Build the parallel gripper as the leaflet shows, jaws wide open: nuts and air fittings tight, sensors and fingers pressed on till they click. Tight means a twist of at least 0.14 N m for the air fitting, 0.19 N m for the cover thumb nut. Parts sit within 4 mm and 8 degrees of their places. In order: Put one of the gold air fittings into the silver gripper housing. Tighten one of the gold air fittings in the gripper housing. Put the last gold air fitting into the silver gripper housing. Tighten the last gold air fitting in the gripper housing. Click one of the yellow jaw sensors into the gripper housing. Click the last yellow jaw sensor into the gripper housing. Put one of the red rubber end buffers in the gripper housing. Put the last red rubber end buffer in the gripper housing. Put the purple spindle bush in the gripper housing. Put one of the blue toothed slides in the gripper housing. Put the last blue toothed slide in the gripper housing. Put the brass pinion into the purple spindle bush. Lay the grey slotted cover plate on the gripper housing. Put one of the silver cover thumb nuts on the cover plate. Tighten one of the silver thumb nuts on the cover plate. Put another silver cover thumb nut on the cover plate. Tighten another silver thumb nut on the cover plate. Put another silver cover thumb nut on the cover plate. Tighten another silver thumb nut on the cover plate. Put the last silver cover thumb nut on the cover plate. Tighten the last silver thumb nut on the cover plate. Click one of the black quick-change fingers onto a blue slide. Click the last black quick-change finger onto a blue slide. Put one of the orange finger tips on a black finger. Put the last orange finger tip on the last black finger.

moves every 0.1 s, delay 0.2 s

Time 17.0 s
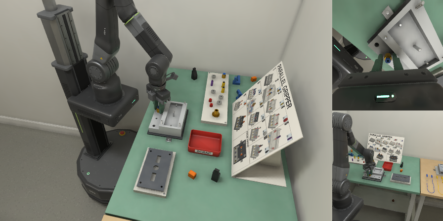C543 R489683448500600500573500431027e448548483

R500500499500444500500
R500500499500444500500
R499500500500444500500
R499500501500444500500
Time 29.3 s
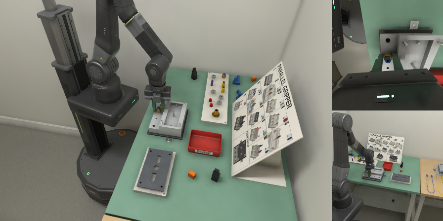C543 R489683448500600500600500499027e449549482

R500500500500444499500
R500500501500443499500
R500500500500443500500
R500500500499444500500
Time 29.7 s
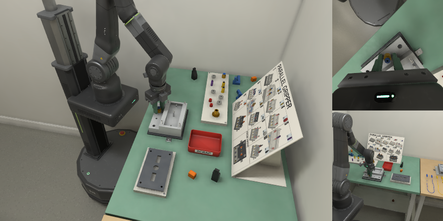C543 R489683448501600501567499574027e449549482

R499500500499444500500
R499499500500444500500
R500499500500444500500
R500499500500444500500
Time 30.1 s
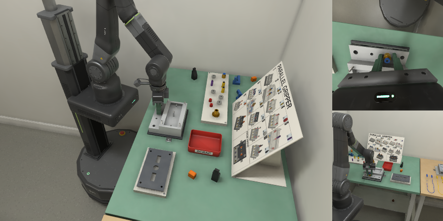C543 R489683448500600500489500599027e449549482

R499499501500443500500
R499499501500445499500
R499500500500454499500
R499500500500466500473
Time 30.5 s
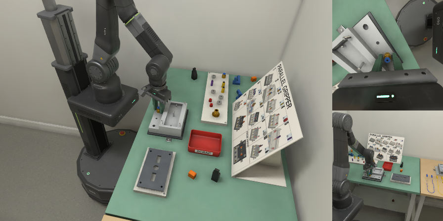C543 R489683448500600501418500557027e449549482

R500500500500481500500
hold
hold
hold
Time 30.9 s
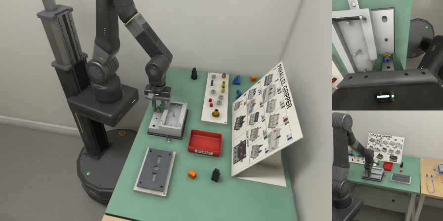C543 R489683448500600501402500518022e449549482

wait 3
R499499500500513500500
R499499500500527500500
R499500500500540500500
R499500500500549501500
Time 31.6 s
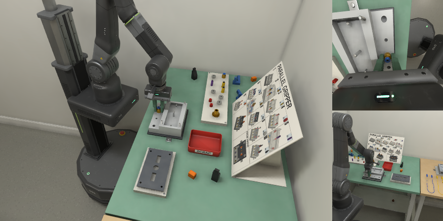C543 R489683448500600501403500526020e449549482

R499500500500553501500
R499500500500554500500
R499500500500554500500
R499499501500554501500
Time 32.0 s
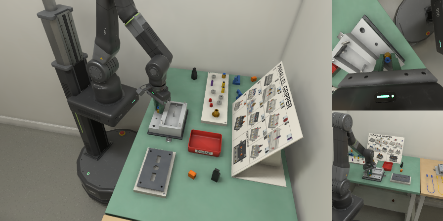C543 R489683448501600500442500581020e449549482

R499500501501554501500
R498500501501555500500
R498500501501555500500
R498499501501554500500
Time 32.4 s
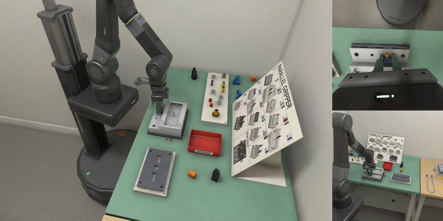C543 R489683448501600500519500598020e449549482

R499499502501554500500
R499499502501555500500
R499499502501555500500
R499499503501554500500
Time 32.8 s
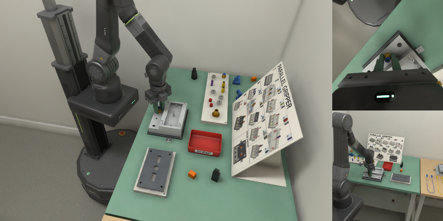C543 R489683447500600499585500553020e449549482

R499499503501554500500
R499499503501554500500
R499499503501555499500
R500499502501552499500
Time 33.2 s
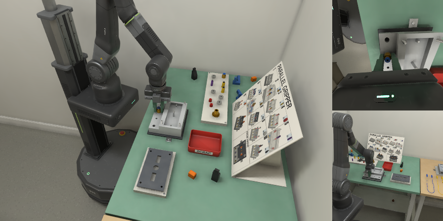C543 R489683447500600499597500474020e449549482

R499499501500498500500
hold
hold
hold
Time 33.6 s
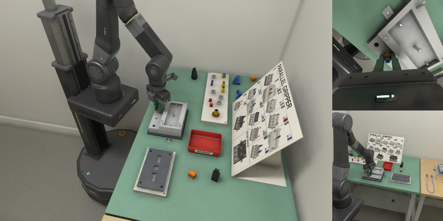C543 R489683448500600500574500432020e449549482

hold
R499500500500511500500
R499500500500522500500
R499500500499524500500
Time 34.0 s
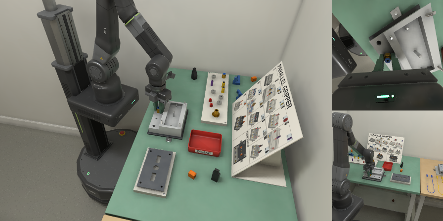C543 R489683448500600500578500438020e449549482

R499500500499520500514
R499500500500512500508
hold
hold
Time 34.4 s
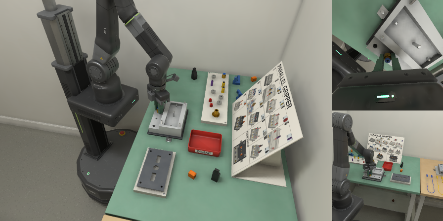C543 R489683448500600499555499417020e449549482

hold
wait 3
R499483501
R502467503500498500511
R514467513500486500500
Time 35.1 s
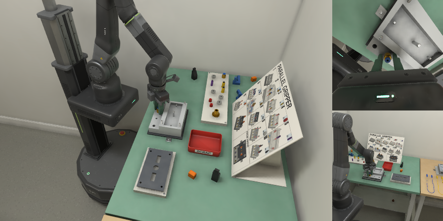C543 R489683448500600499554500416028e449549482

R529477523500474500500
R535488529501468500500
R534496531501466499500
R532500529501466499500
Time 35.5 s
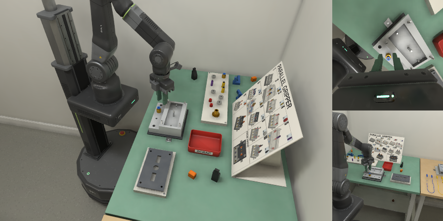C543 R495671453500600499570499428028e441546488

R531501527501466499500
R530502526501466499500
R528502525501466499500
R527501524501466498500
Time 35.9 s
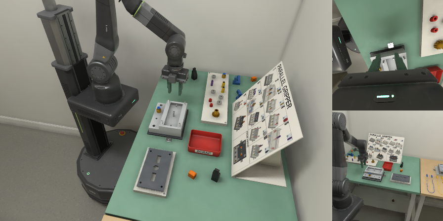C543 R509670465501600500596499471039e447547491

R527501523501466498500
R527501523500467499500
R527501523500467499500
R526501523500466498500
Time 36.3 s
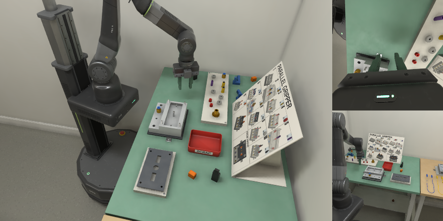C543 R522671476502600502597498523039e455550493

R525501522500466498500
R525501521500466498500
R526501520500467498500
R526502521500467498500
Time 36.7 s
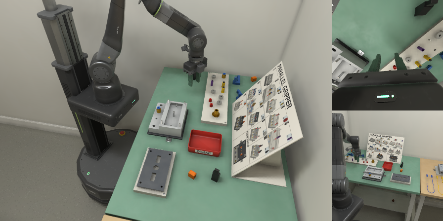C543 R533672486503600502574497567039e462553497

R527503522500466498500
R527502522500466498500
R527501522500466498500
R528501523500467497500
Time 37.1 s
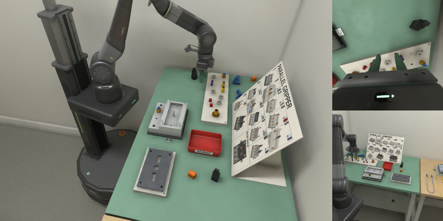C543 R545673496504600504531496595039e471557501

R529502524499467497500
R530502526499466497500
R531503527499466497500
R534504529499467497500
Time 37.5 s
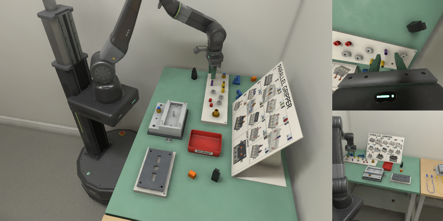C543 R558674506505600505481496598039e479562505

R534505530499469498500
R527508524500476498500
R517511515500484498500
R507508507
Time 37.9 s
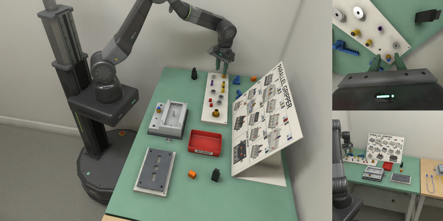C543 R573676519505600505436499577039e490571512

R501504502500498499500
R499501500
hold
hold
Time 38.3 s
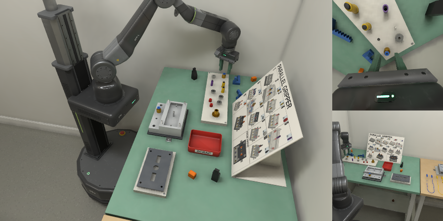C543 R578680523506600506426500567039e494575514

hold
hold
hold
R498498498
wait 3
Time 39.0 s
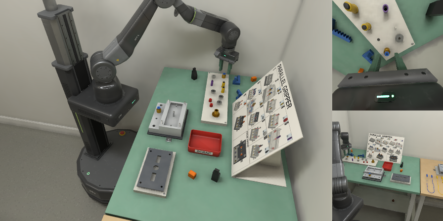C543 R578680523506600506426500567039e494575514

R498509500
R498518500
R499519499
R499513499
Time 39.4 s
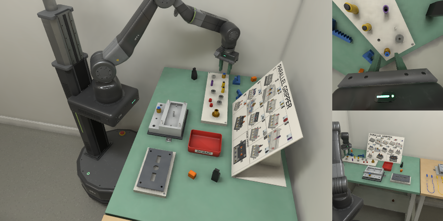C543 R577681523506600506426500567039e494576514

R499506499
R498502499
hold
R499499500501500500461
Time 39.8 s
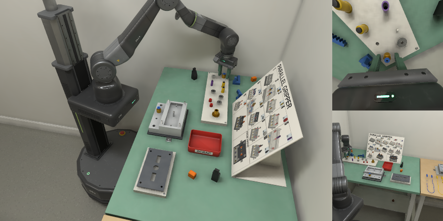C543 R578688523506600506426500567039e496578515

hold
hold
hold
hold
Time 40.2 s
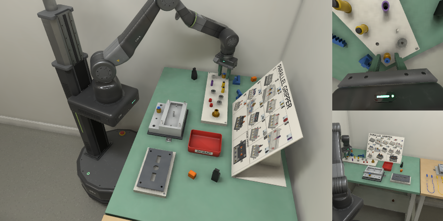C543 R578688523506600507426500567039e497578515

hold
hold
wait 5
R498492500
R497484499
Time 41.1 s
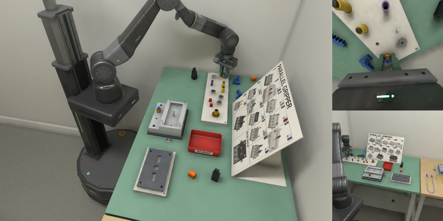C543 R578688523506600507426500567020e497578515

R490474492499496500500
R482470482499491500500
R470473471499487500500
R460481463499484500500
